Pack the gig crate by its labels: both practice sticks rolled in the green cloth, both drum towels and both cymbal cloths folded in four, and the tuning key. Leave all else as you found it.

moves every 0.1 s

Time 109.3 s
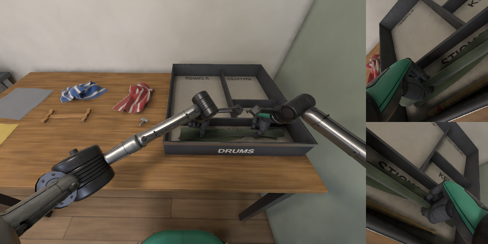C548 R575620342500599485501515599002t516537623i521554625m504554624r488557621l473555609e612572249 L518620343499599485498485401000t516465624i522450626m504453624r488449621l472449610e444581284 E500543

R500483503504500501500 L499483504504500500500e496494505
R500481504505501500500 L499482504505499500500
R500478505506501500500 L500478504506500500500
R500475506507500500500 L501475504506500500500
R499474505506500500500 L501473504506500500500
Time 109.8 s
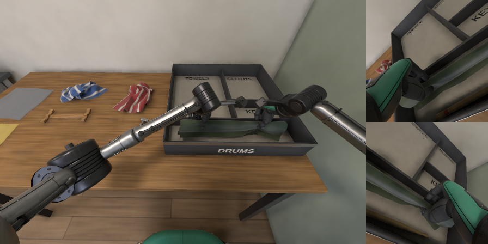C548 R575610345500600495502505600002t516537623i521554625m504554624r488557621l473555609e614569248 L518609346500600494498494400000t516465624i522450626m504453624r488449621l472449610e443578286 E500543

R499473505505500500500 L501473503506500500500
R499472503504500501500e505490502 L501473503504500500500
R499472502503500501500 L500473502503500500500
R500471501 L501472501
R500472500 L501472500
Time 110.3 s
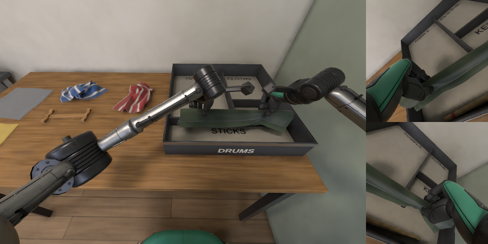C548 R575596346500600500502500600002t515537623i521554625m504554624r488557621l473555609e616565249 L518595347500600500498500400000t516465624i522450626m504453624r488449621l472449610e443574289 E500543

R500471500 L501471500e503485509
R499471500 L500471499e500480511
R500469500 L499470500e498475513
R500471500 L499472500e497475512
R500481500 L499482501
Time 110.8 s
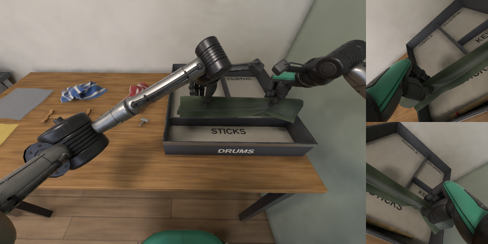C548 R575582347500600500501500600002t516537623i521554625m504554624r488557621l473555609e616562253 L518581347500600501498501400000t516465624i522450626m504453624r488449621l472449610e443565294 E500543

hold
hold
hold
hold
hold
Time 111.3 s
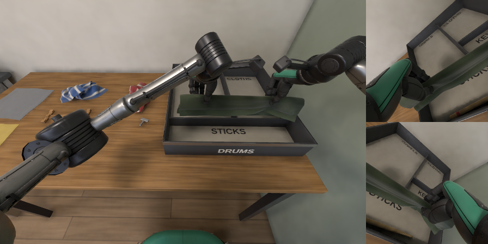C548 R575581347500600500502500600002t516537623i521554625m504554624r488557621l473555609e616562254 L518581347500600500498500400000t516465624i522450626m504453624r488449621l472449610e443563295 E500543

hold
hold
hold
hold
hold
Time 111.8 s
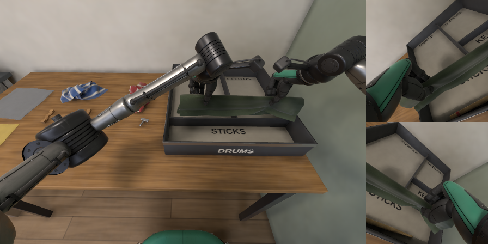C548 R575581347500600500502500600002t516537623i521554625m504554624r488557621l473555609e616562254 L518581347500600500498500400000t516465624i522450626m504453624r488449621l472449610e443563295 E500543

hold
hold
hold
hold
B500503500
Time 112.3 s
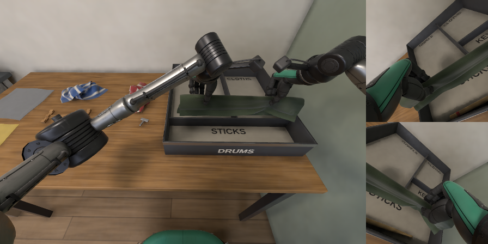C548 R575581347500600500502500600002t516537623i521554625m504554624r488557621l473555609e616562254 L518581347500600500498500400000t516465624i522450626m504453624r488449621l472449610e443563295 E500543

B500513500
B500526499
B499540499
B499550499
B499558499
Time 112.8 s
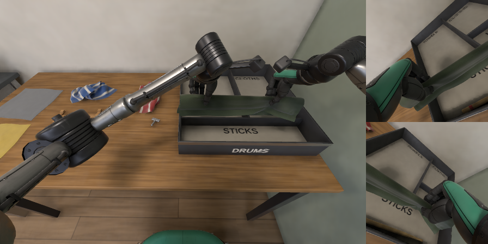C548 R575581347500600500502500600002t516537623i521554625m504554624r488557621l473555609e619562254 L518581347500600500498500400000t516465624i522450626m504453624r488449621l472449610e445563295 E500543

B499560499
B499558499
B499551499
B500542499
R503500500 B500530499
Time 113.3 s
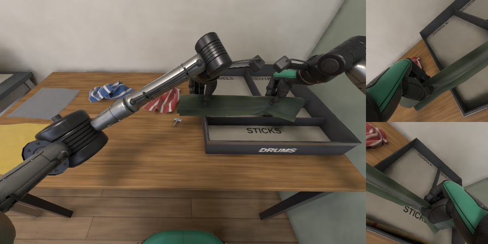C548 R575581347500600500502500600002t516537623i521554625m504554624r488557621l473555609e619562254 L518581347500600500498500400000t516465624i522450626m504453624r488449621l473449610e445563295 E500543

B500516499
hold
hold
B500501500
hold
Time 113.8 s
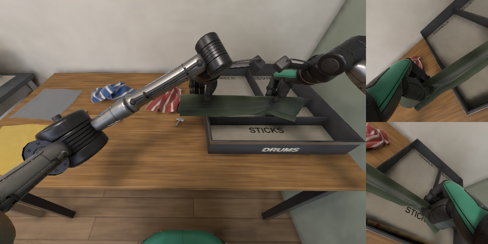C548 R575581347500600500502500600002t516537623i521554625m504554624r488557621l473555609e615562254 L518581347500600500498500400000t516465624i522450626m504453624r488449621l473449610e442563295 E500543

B500503500
B500504500
B500504500
B500504500
B500505500
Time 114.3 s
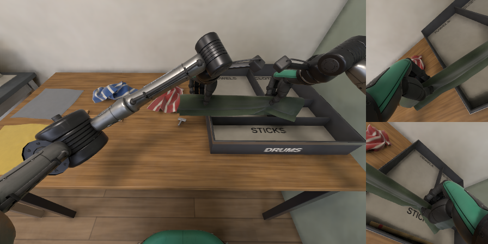C548 R575581347500600500502500600002t516537623i521554625m504554624r488557621l473555609e616562254 L518581347500600500498500400000t516465624i522450626m504453624r488449621l473449610e443563295 E500543

B500506500
B500506500
B500507500
B500508500
B500509500
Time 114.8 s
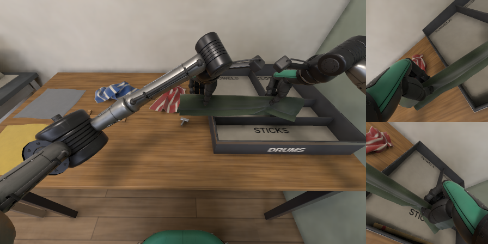C548 R575581347500600500502500600002t516537623i521554625m504554624r488557621l473555609e617562254 L518581347500600500498500400000t516465624i522450626m504453624r488449621l473449610e443563295 E500543

B499509500
B499509500
B500510500
B500510499
B500510499
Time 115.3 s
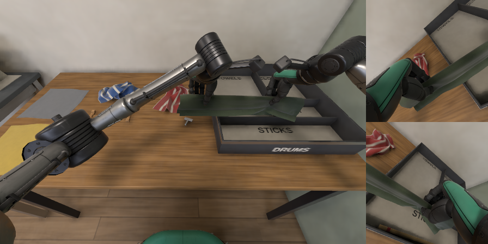C548 R575581347500600500502500600002t516537623i521554625m504554624r488557621l473555609e617562254 L518581347500600500498500400000t516465624i522450626m504453624r488449621l473449610e443563294 E500543

B500511500
B500512500
B500511500
B500511500
B500512500
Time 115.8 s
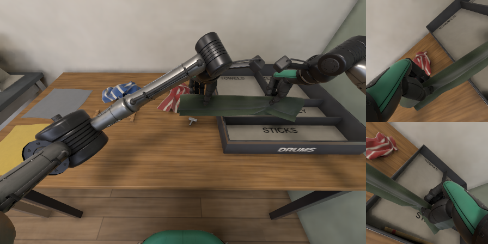C548 R575581347500600500502500600002t516537623i521554625m504554624r488557621l473555609e617562254 L518581347500600500498500400000t516465624i522450626m504453624r488449621l473449610e443563295 E500543

B499512499
B500512499
B500512500
B500512500
B499512500
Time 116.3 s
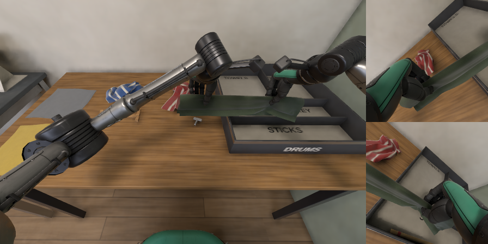C548 R575581347500600500502500600002t516537623i521554625m504554624r488557621l473555609e617562254 L518581347500600500498500400000t516465624i522450626m504453624r488449621l473449610e443563294 E500543

B500512500
B500512500
B500511500
B500511499
B500511500
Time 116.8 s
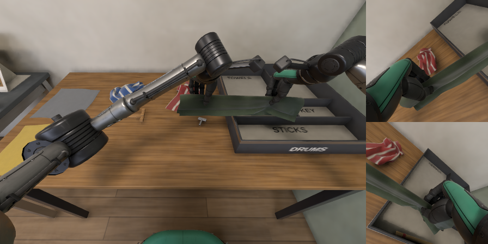C548 R575581347500600500502500600002t516537623i521554625m504554624r488557621l473555609e617562254 L518581347500600500498500400000t516465624i522450626m504453624r488449621l473449610e443563294 E500543

B500511500
B499511500
B500510499
B500510500
B500509500
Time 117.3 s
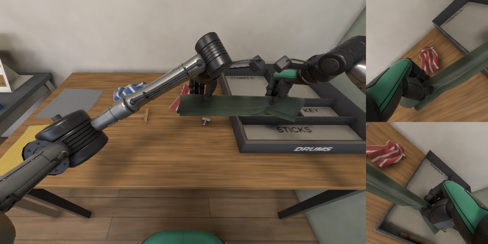C548 R575581347500600500502500600002t516537623i521554625m504554624r488557621l473555609e617562254 L518581347500600500498500400000t516465624i522450626m504453624r488449621l473449610e443563295 E500543

B499509500
B500509499
B500509500
B500508500
B500507500
